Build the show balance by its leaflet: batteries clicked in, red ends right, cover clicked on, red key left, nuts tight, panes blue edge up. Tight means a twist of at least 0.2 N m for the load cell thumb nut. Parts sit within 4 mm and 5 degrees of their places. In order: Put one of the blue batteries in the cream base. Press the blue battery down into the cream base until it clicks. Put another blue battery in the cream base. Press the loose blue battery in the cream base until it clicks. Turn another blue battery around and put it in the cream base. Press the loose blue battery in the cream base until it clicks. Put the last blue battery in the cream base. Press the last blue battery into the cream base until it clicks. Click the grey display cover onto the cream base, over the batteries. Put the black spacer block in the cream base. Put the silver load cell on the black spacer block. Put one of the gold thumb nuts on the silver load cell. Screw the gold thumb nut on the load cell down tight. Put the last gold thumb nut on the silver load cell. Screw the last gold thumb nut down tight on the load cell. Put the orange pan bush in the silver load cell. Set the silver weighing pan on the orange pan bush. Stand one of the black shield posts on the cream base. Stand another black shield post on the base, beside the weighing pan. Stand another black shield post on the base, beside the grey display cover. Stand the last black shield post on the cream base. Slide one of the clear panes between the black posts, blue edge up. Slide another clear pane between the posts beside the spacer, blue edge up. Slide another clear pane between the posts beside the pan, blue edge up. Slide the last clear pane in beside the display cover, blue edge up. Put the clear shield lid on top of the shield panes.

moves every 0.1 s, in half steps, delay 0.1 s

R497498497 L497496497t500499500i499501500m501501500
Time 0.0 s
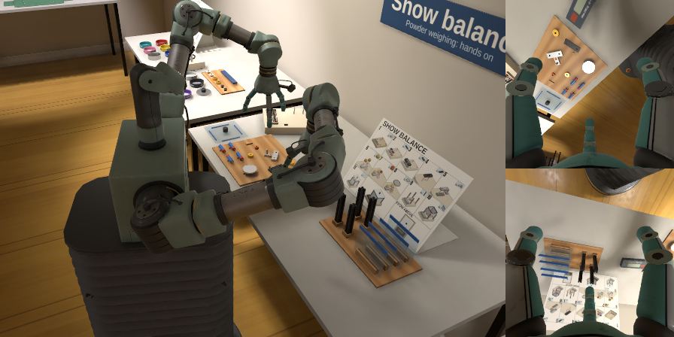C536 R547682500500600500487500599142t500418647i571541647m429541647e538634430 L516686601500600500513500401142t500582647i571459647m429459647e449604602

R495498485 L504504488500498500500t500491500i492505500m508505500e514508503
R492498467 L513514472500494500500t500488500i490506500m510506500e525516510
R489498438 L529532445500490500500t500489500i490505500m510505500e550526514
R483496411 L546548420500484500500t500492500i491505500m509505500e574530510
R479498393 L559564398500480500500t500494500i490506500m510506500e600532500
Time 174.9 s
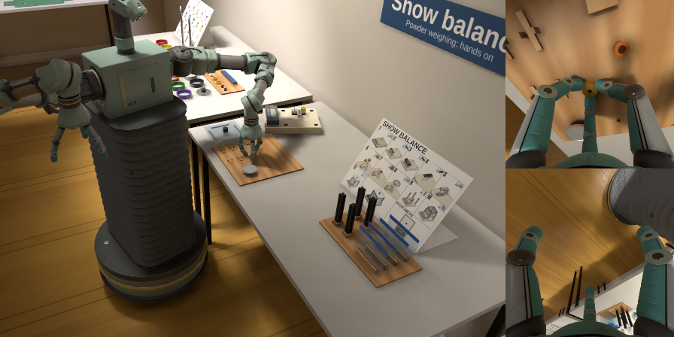C536 R375682527500600500576500565142t500418647i571541647m429541647e308644523 L503754636500600500575500566020t500518646i516491646m485491646e515681704

L500496500
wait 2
L498478501
L499460503498498501500
L507446514498490501500
L518444532500480500500
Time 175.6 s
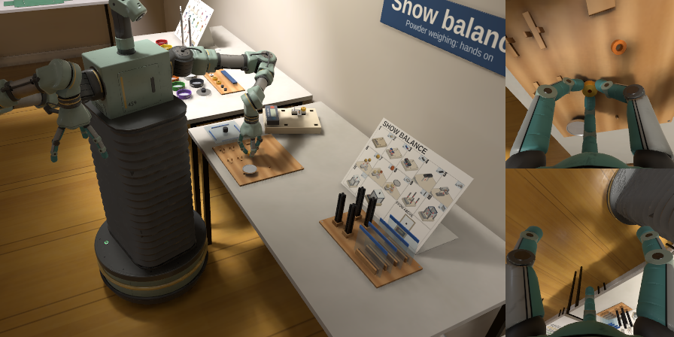C536 R375682527500600500576500565142t500418647i571541647m429541647e308644523 L503749636500600499574500567020t500518646i516491646m485491646e515679705

L536452566500458500500
L555460593500438500500
L568470618500424500500
L574474629501418502500
L577476632501414502500
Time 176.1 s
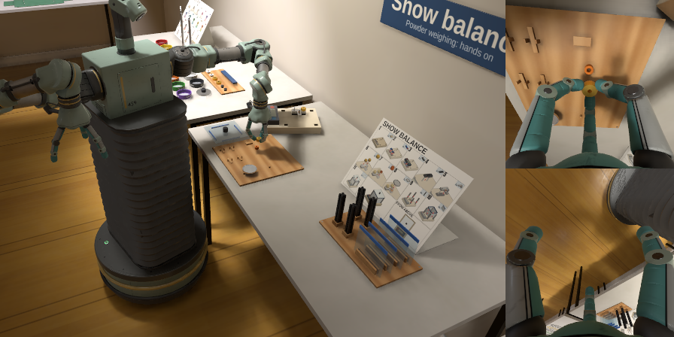C536 R375682528500600500576500565142t500418647i571541647m429541647e308644523 L515741655500600500539501592020t500518646i516491646m485491646e505670724

L577474632500414500500
L577474632502414499500e440472570
L577474632502414499500e444480558
L577476632502414499500e451488547
L577476632502414499500
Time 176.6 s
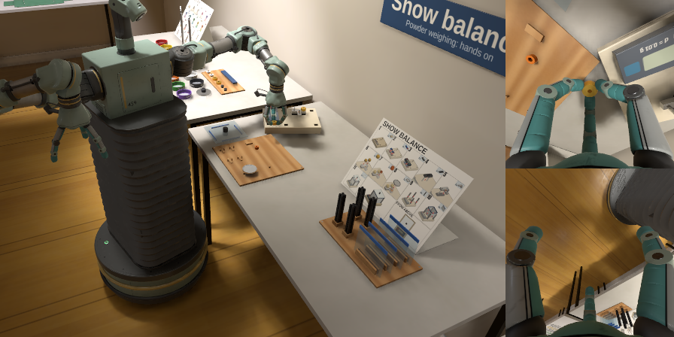C536 R375682527500600500576500565142t500418647i571541647m429541647e308644523 L532736683499600500476500597020t500518646i516491646m485491646e492664740

L575476632503414501500
L574476631503414501500
L570478626502418499500
L566482614502424499500
L553494594502438499500
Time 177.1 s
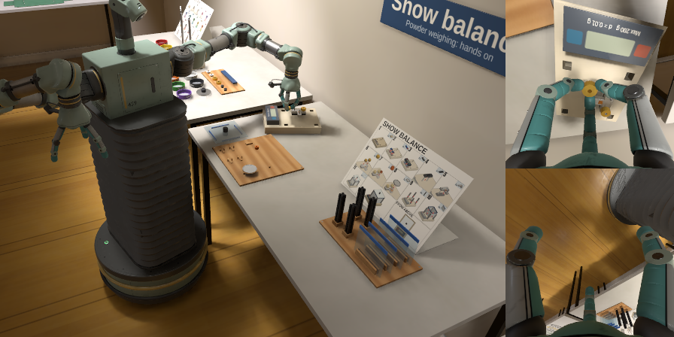C536 R375682528500600500576500565142t500418647i571541647m429541647e308644523 L548732711498600500424499564020t500518646i516491646m485491646e488662744

L539508569502454499500
L523522541502472499500i494505497m506503497
L512528521
L503520509501494497500
hold
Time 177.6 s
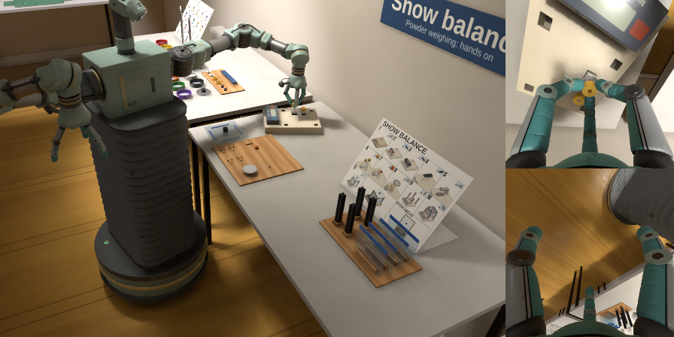C536 R375682528500600500576500565142t500418647i571541647m429541647e308644523 L554736720498600500411498546020t500518646i516491646m485491646e489663742

hold
L496496499500500500500
hold
hold
L499498498
L501498497503500501500
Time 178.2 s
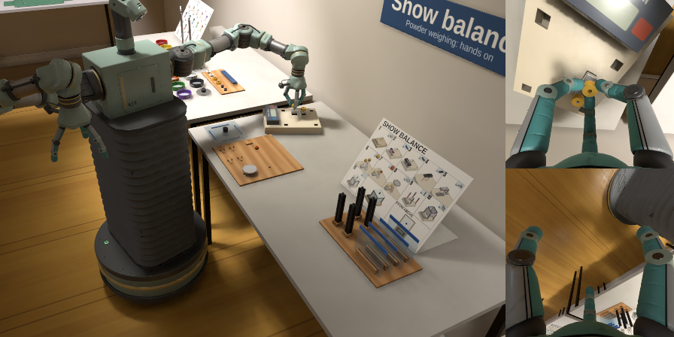C536 R375682528500600500576500565142t500418647i571541647m429541647e308644523 L554737720498600500411498546020t500518646i516491646m485491646e489663742

hold
hold
L498500501
L498506501
L498510501
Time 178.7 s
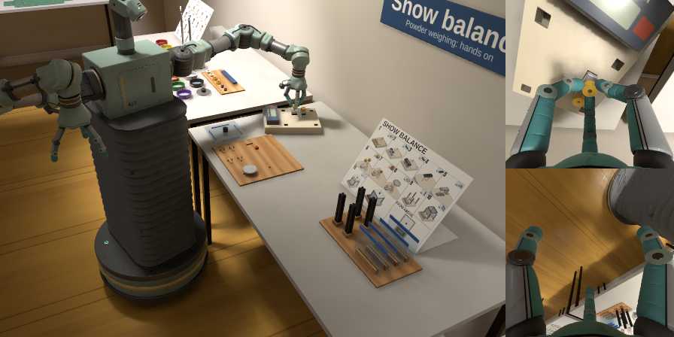C536 R375682528500600500576500565142t500418647i571541647m429541647e308644523 L554737720498600501411497546020t500518646i516491646m485491646e490663741

L498510501t500494497i493503497
hold
hold
hold
L497502499
L497506499
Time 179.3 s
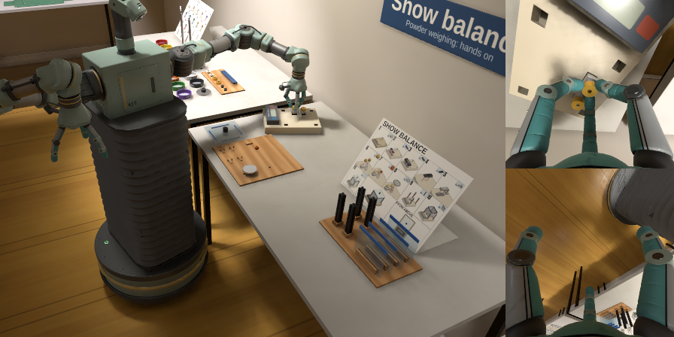C536 R375682528500600500576500565142t500418647i571541647m429541647e308644523 L554739720498600501411497546020t500518646i516491646m484491646e491664741

L497506499
hold
hold
L498500501498530501500e504506499
L498500501498564501500
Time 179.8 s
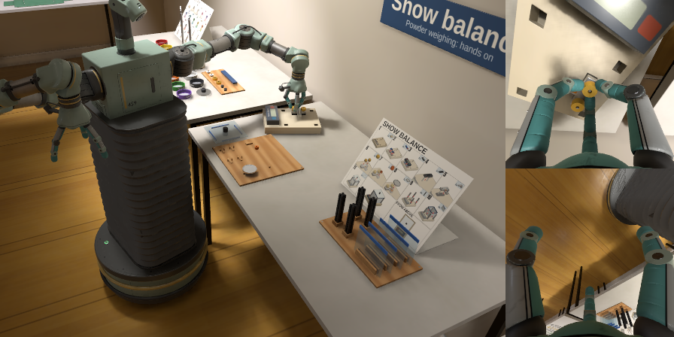C536 R375682528500600500576500565142t500418647i571541647m429541647e308644523 L554740720498600501411497546020t500518646i516491646m484491646e491664741

L498498501498600501500
L498498501498622501500
L498498501496634501500i495505498e502502499
L498498501496640501500
L498498501496640501500
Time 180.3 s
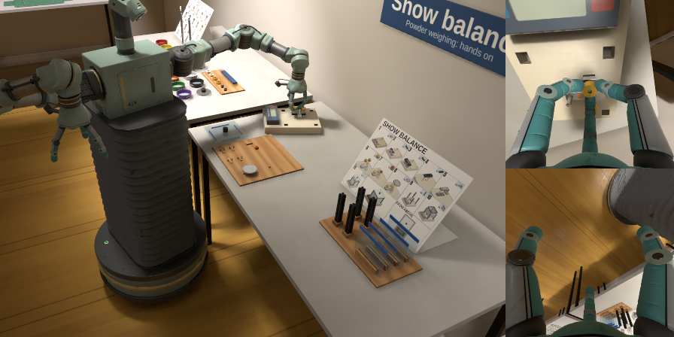C536 R375682527500600500576500565142t500418647i571541647m429541647e308644523 L554740720498600501470498595020t500518646i516491646m484492646e491664741

L498498501496640501500
L497498499496640501500
L497498499497640499500
L497500499497642499500i493506496m508497498
L497500497498642501500i493507496m509493499e501498497
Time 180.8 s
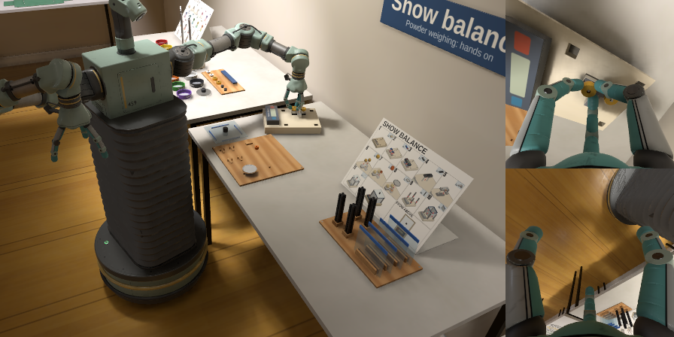C536 R375682528500600500576500565142t500418647i571541647m429541647e308644523 L554740721499600500566501575019t500517645i516489646m483498645e490662741

L496500499498642501500
L496498499498642501500
L494498500498642501500t500497499i492504497e500498500
L496498501498640501500m508499497
L496498501498640501500
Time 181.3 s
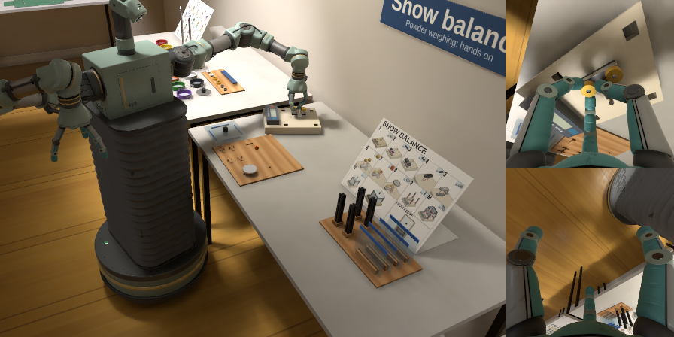C536 R375682527500600500576500565142t500418647i571541647m429541647e308644523 L554740720499600500598501480020t500517645i517492646m484492646e491661741

L496498501498640501500i491504496
L497498503497642499500e500498500
L497498503497640499500
L497498503497640499500
L499498503497640499500
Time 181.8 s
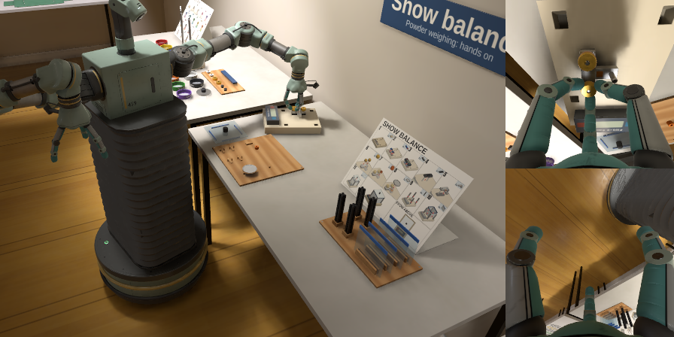C536 R375682527500600500576500565142t500418647i571541647m429541647e308644523 L554740720499600500532500405020t500517645i517492646m484492646e491660741

L499496503497642499500i491503496m509500497e502500499
L499496503499640498500
L499496503499640498500
L501498502499638498500t500497499i491503496
L501496502499622498500
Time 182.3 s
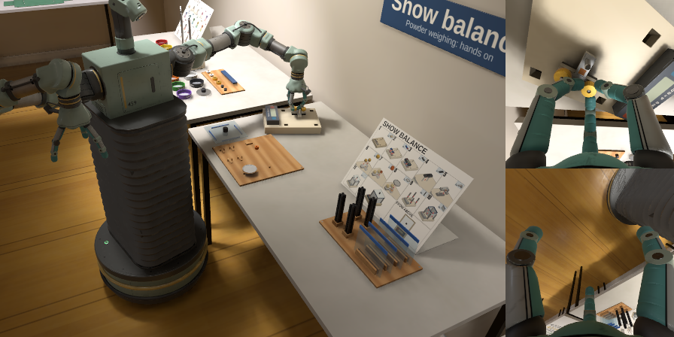C536 R375682528500600500576500565142t500418647i571541647m429541647e308644523 L554740720499600500435499424020t500517645i517492646m484492646e490659741

L501496502499598498500
L500496500500562500500t500497499
hold
L500496500500510500500
Li492502497
